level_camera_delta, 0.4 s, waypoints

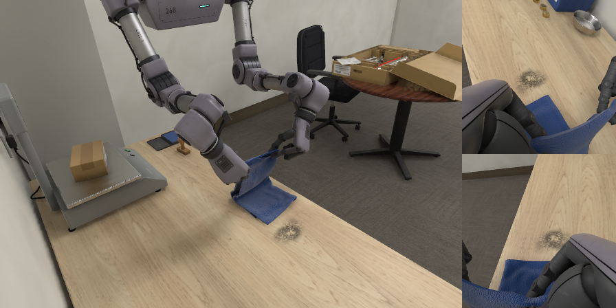R 6 497 752, 28 65 70, 54 49 -68, 1, tips 15 29 124, 20 46 124, 5 45 63, -12 43 56, -28 40 50. L 100 503 826, -79 61 5, -32 -49 81, 1, tips 14 -28 125, 20 -45 124, 5 -45 63, -12 -43 56, -28 -40 51. Base. Camera 649, -4 51 86, 100 7 0

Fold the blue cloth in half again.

R510429482500500496499t501511496i499491496m500500500r500500500l500500500 L516428473500502498499t502485496i499510495m500500500r500500500l500500500 B500500500
